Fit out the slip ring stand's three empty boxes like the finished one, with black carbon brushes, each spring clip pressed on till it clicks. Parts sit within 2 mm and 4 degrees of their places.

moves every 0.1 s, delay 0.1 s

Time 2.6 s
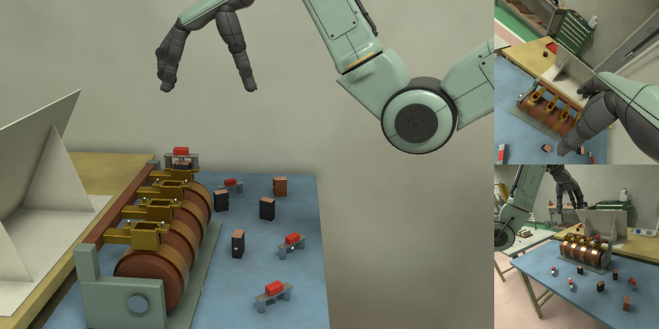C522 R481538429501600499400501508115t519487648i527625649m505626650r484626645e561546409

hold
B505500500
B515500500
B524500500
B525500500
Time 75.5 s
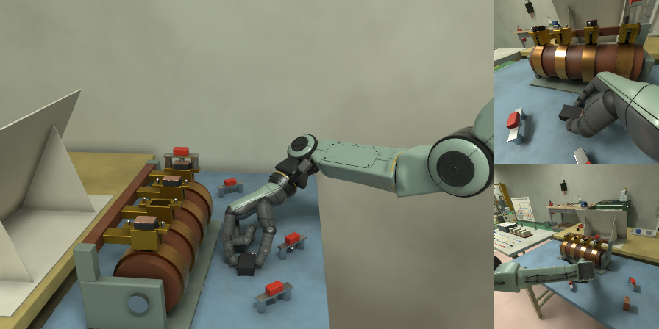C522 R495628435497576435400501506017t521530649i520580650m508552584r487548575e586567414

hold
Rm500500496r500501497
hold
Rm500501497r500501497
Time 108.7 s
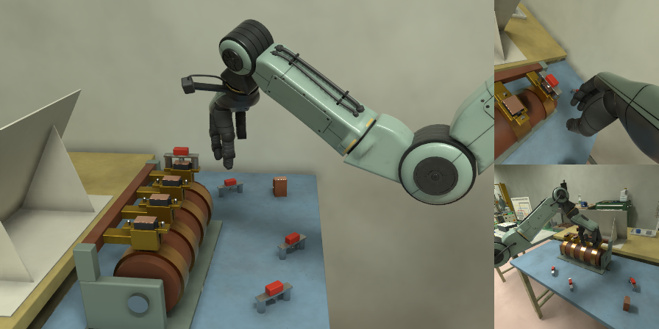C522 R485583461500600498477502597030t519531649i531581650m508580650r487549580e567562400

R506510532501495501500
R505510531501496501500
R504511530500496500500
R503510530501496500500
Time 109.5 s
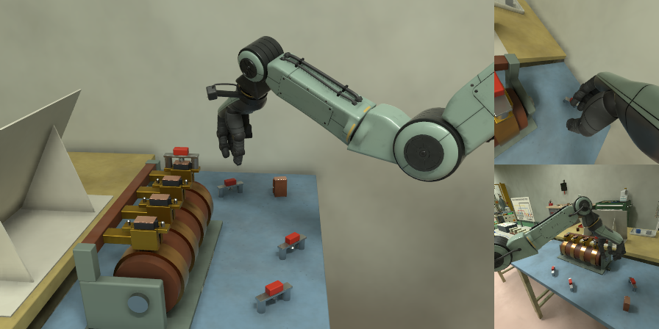C522 R488592489500600498465502594030t519531649i531581650m508580650r487549580e570559413

R498513531501497500500
R497513530501497500500
R496513529501497501500
R497515527501497501500
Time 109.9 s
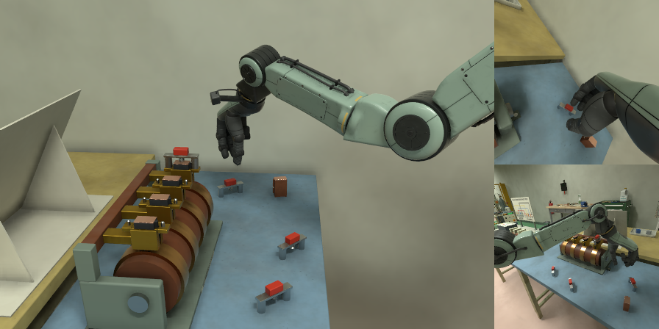C522 R487598503501600498460502592030t519531649i531581650m508580650r487549580e568554421

R497517524501497501500
R497518521501498501500
R496519518500498501500
R496519514500498500500
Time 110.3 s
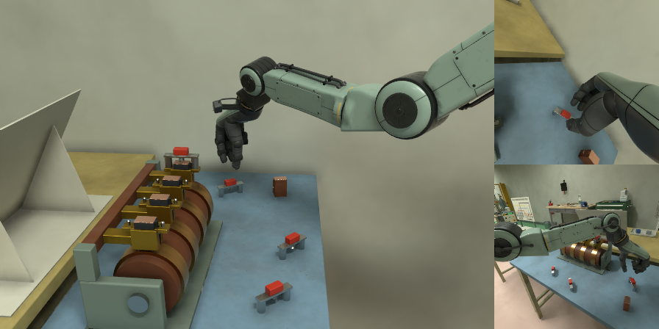C522 R485605512500600498457502590030t519531649i531581650m508580650r487549580e566547428

R497517510501498500500
R498514506
R499511503
R499506501
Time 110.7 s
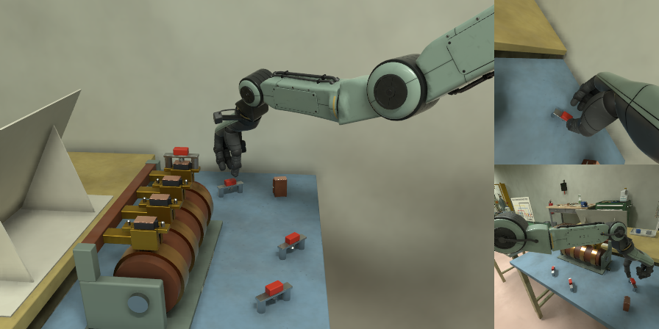C522 R484613517500600498454502589030t519531649i531581650m508580650r487549580e563541433

hold
hold
hold
hold
R500502499
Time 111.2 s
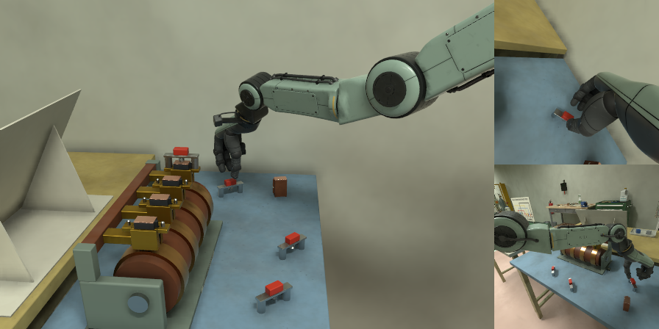C522 R484614517500600498455501589030t519531649i531581650m508580650r487549580e563540434

R500504499
R500506500500499500500
R499508500
R500510500
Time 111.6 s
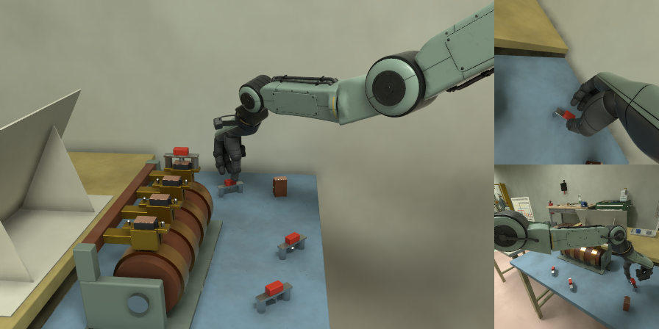C522 R484616517500600499454501589030t519531649i531581650m508580650r487549580e562539434

R500511500
R500511499
R500509499
R500506500
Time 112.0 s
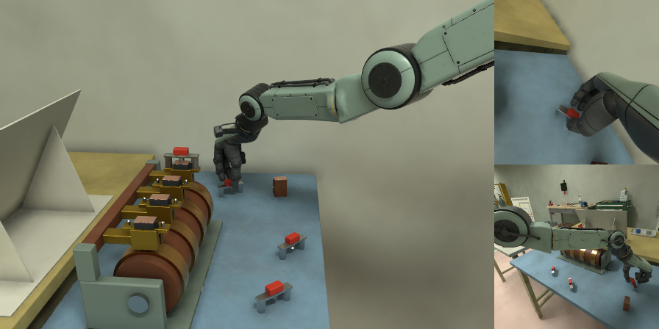C522 R484621517500600498454502589030t519531649i531581650m508580650r487549580e561537435

R500504500
R500502500
hold
R500500500
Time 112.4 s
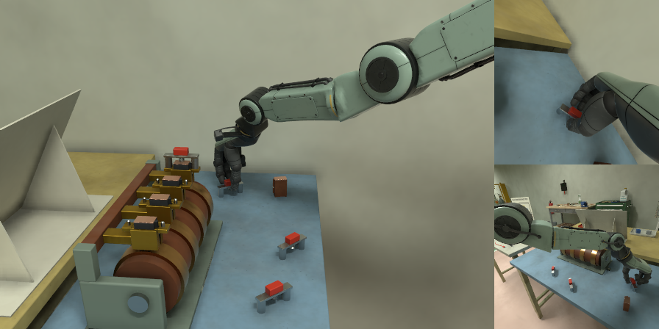C522 R484623517500600498454501589030t519531649i531581650m508580650r487549580e560534436

hold
Rt500504499i500497499m500499500
Rt500507499i500493499m500495500
Ri500494500
Rt500504500i500496500m500495500
Rt500503500i500496500m500495500
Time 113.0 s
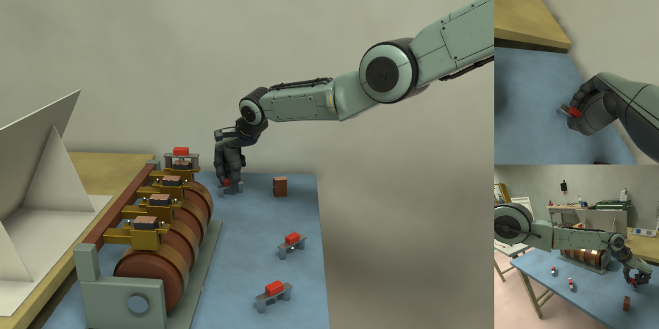C522 R484623517500600498454501589020t519537648i531575650m508577650r487549580e560534436

Rt500503500i500495500m500495500
Rt500504500i500495500m500495500
Rt500499500i499500500m500495500
Rt500503499i499498499m500499499r500500499
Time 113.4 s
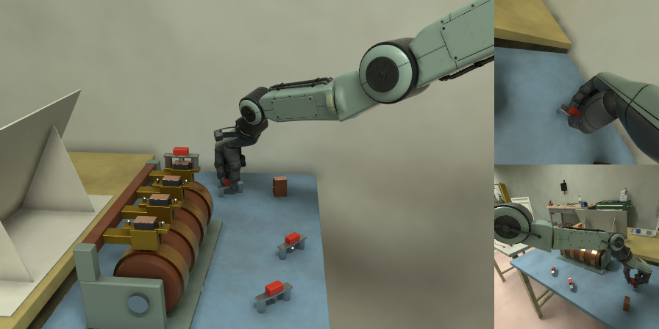C522 R484623517500600498454501589014t520539649i531571650m508572650r487549580e560534436

Rt501511497i499495498m500496498r500500497
Rt502518494i499492497m500495496r500500496
Rt502518494i499492497m499493496
Ri498491498m499492497r500500497
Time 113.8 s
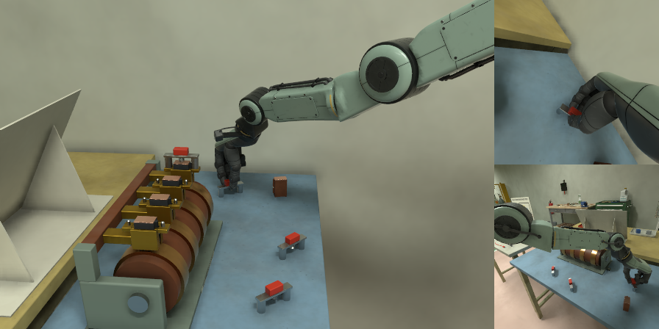C522 R484623517500600498454501589012t520540648i531571650m508571650r487549577e560534436

Rt501516495i498491497r500500497
Rr500500497
Rm500492496r500500497
Rt502516495i499491497r500501497
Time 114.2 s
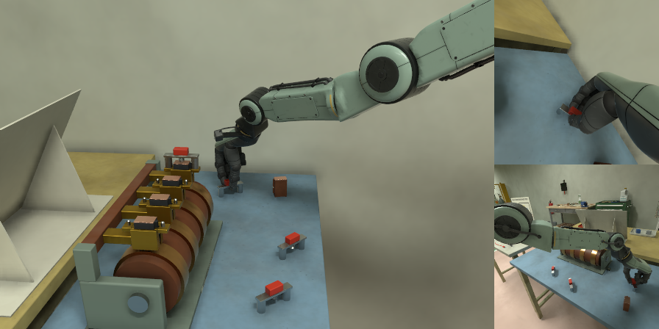C522 R484623517500600498454501589011t519541648i530571650m508571650r487549574e560534436

hold
Rr500501497
hold
hold
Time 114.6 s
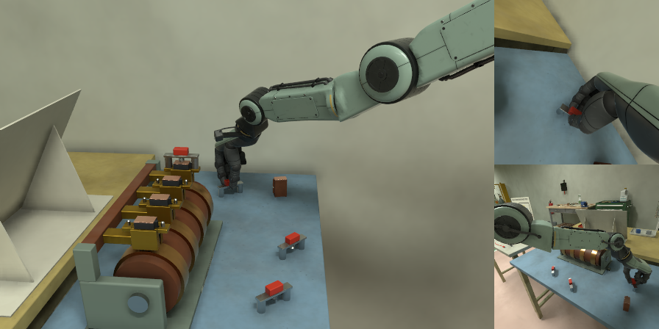C522 R484623517500600498454501589011t519541648i531571650m508570649r487550571e560534436

R500499500r500501498
R500498500
R500497500
R499495500
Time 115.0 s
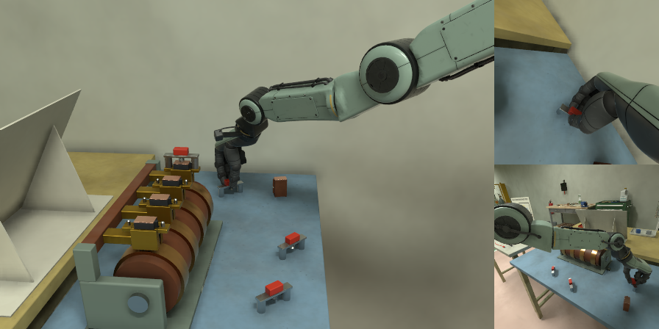C522 R484623517500600498454501589011t520541648i531571650m508571649r487551568e560535436

R500494500
R501493500
R501491499
R501488499
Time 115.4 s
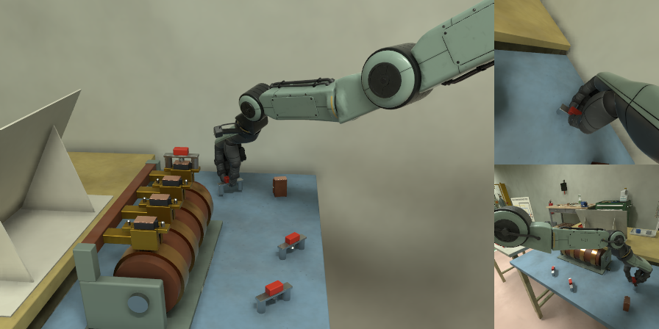C522 R484620517500600498454501589011t520541648i531571650m508571649r487551567e561537435

R501484496
R502481494500501500500
R502480491
R502481489500502500500
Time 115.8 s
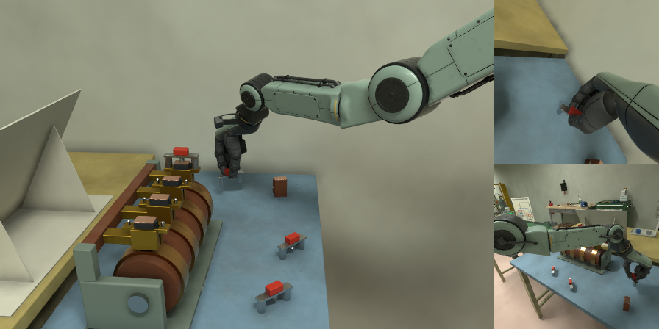C522 R484614516500600499454501589011t520541648i531571650m508570649r487551567e564543432

R502482487499503500500
R502482485499503500500
R502483483500504499500
R501484482500505499500
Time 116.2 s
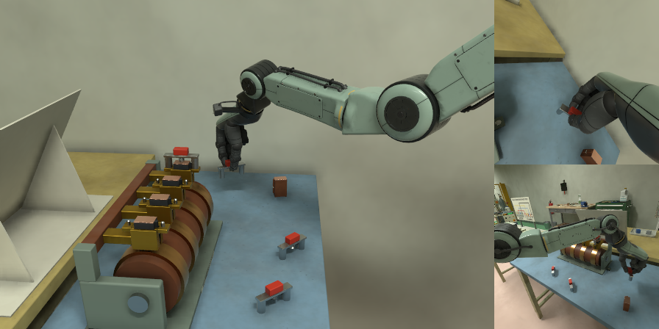C522 R485605510499600499458501591011t520541648i531571650m508570649r487551567e567549427

R501483481500505500500
R502484479499505500500
R501485478499505499500
R500486478500505499500
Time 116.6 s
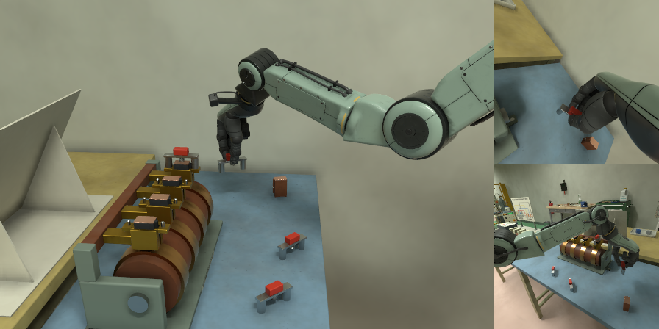C522 R486598502499600499465501594011t520541648i531571650m508570649r487551567e568554421

R499486478500506499500
R499487478499506499500
R499487479499505500500
R499488480500505500500
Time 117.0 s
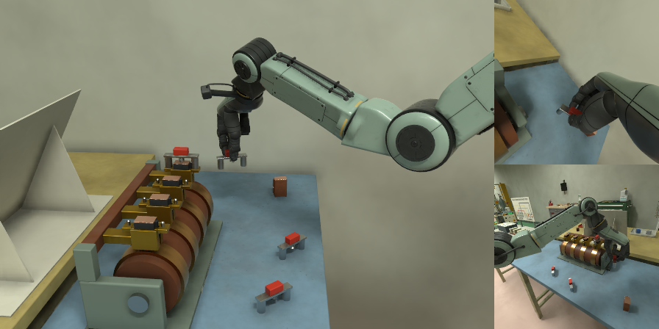C522 R486593493499600499472501596011t520541648i531571650m508570649r487551567e567556415

R499488480500505499500
R498488479499505499500
R497488478499505499500
R496488477500505499500
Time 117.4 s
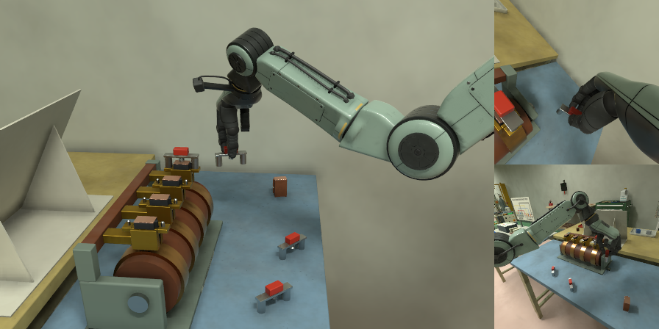C522 R486587484499600499479501598011t520541648i531571650m508570649r487551567e566558411

R496488477500505500500
R496488476500505500500
R496488476499505500500
R496489476499505499500
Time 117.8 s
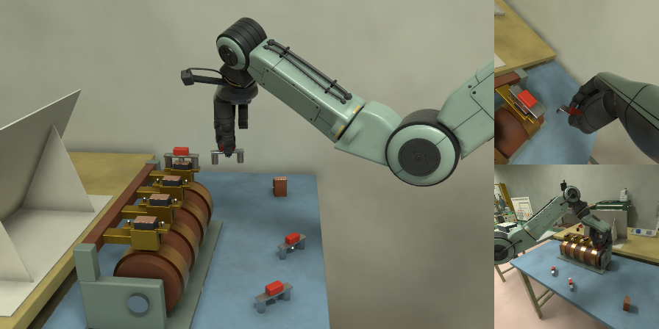C522 R485581473499600499488501599011t520541648i531571650m508570649r487551567e564558406

R496490476500505499500
R496490476500505500500
R496491477499505500500
R496493479499505499500
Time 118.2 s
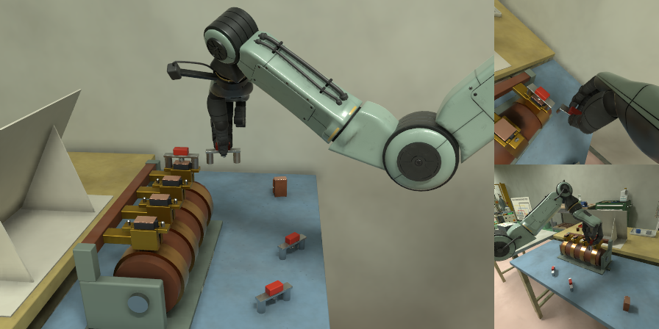C522 R483577462498600499496501600011t520541648i531571650m508570649r487551567e561557402

R495494480500504499500
R495495481500503500500
R495497483500503500500
R494498485500503499500
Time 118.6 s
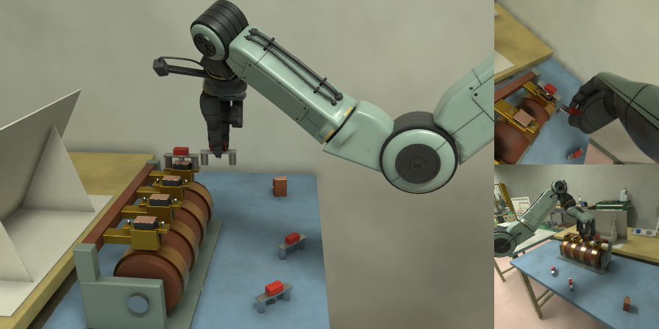C522 R481574453499600499502501600011t520541648i531571650m508570649r487551567e558556398

R490499486500503499500
R484500487500503500500
R479500489501502500500
R475500491501502500500
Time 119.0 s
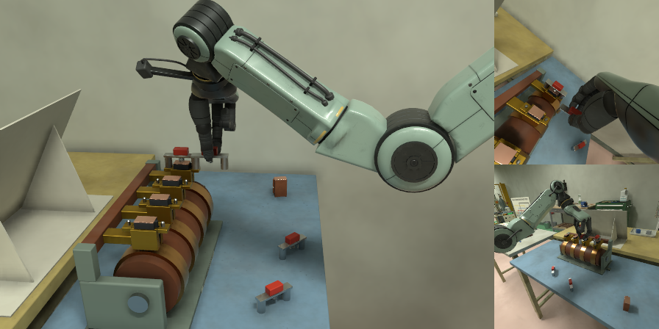C522 R478574447499600499506501600011t520541648i531571650m508570649r487551567e554554395

R474501493501502500500
R474501494501501500500
R479502496
R485502498
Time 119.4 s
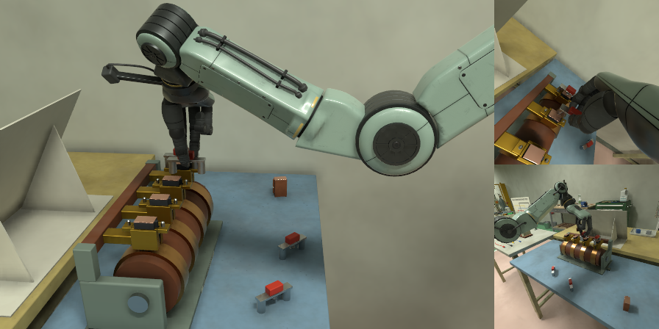C522 R466575443500600501510499600011t520541648i531571650m508570649r487551567e546546393

R490503499
R493504500
R496503500
hold
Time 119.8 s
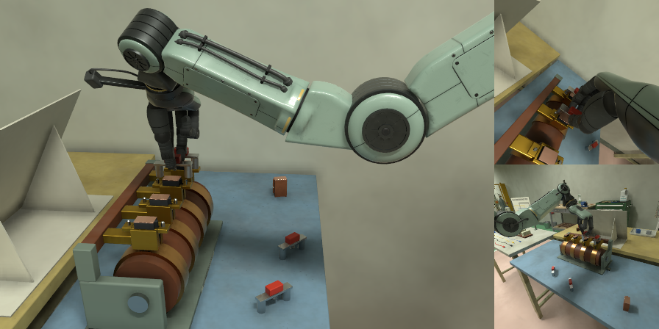C522 R461576443500600501510499600011t520541648i531571650m508570649r487551567e543543393

hold
hold
hold
R499500500
R499500499501500501500
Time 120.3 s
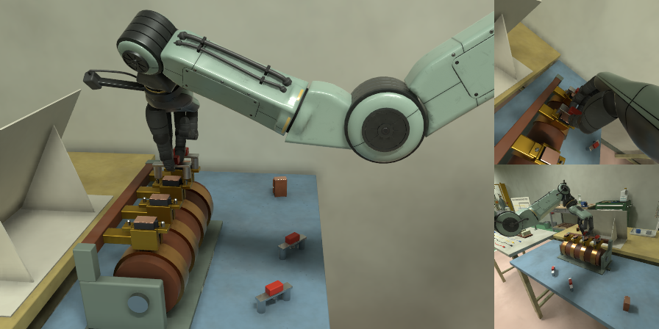C522 R460577442500600501510499600011t520541648i531571650m508570649r487551567e543543393

R499500499
R500501499
R500501500
R500502500
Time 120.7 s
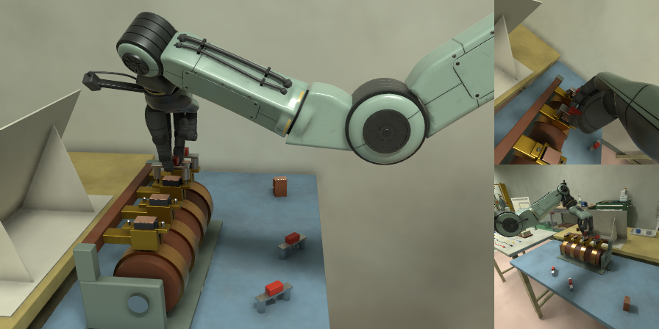C522 R460577442499600502510498600011t520541648i531571650m508570649r487551567e543543392

R500502500
R500502500
hold
hold
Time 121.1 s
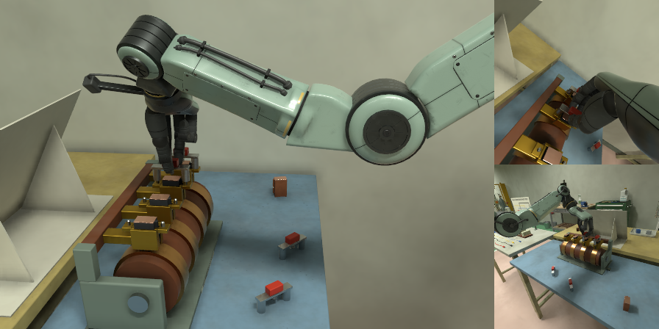C522 R460578442499600502510498600011t519541648i531571650m508570649r487551567e543543392

hold
hold
Rt503516495r500501500
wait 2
R500501500
R500502499
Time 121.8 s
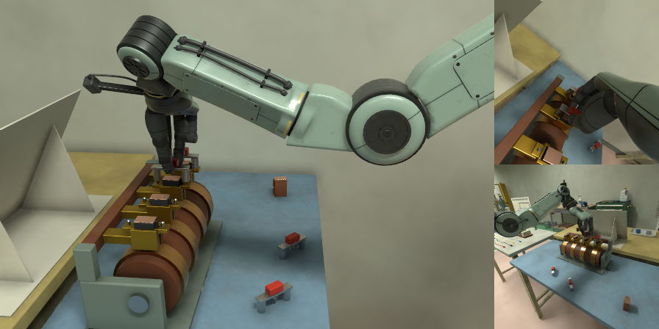C522 R460578442499600502510498600011t520541648i531571650m508570649r487552567e543543392

R501502499
hold
R500502500
R500502500
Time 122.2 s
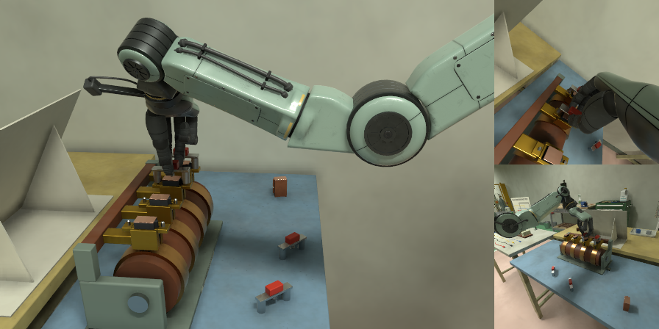C522 R460579442499600502510498600011t520541648i531571650m508570649r487552567e544544392

R500502500
R500502500
hold
hold
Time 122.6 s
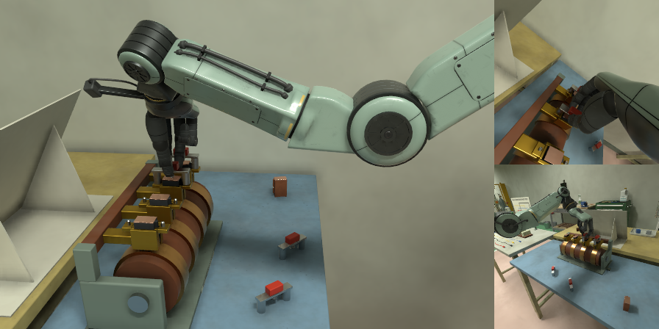C522 R460579442499600502510498600011t520541648i531571650m508570649r487552567e544544392

hold
Rt503521493i498488496m499490496
R500502500t503523492i498487495
R500503500m499489495
hold
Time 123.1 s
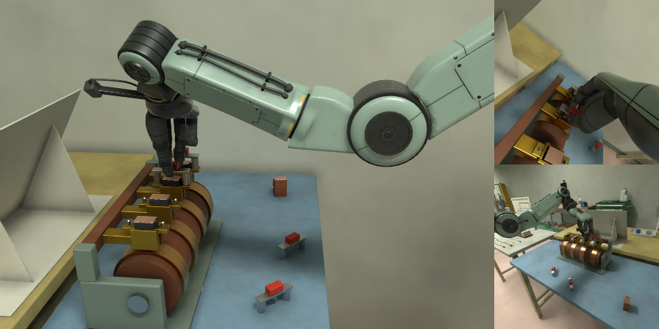C522 R460580442499600502510498600010t520541648i531570650m508570649r487552567e544544392

R500504500
hold
R500505499
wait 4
R500507500
hold
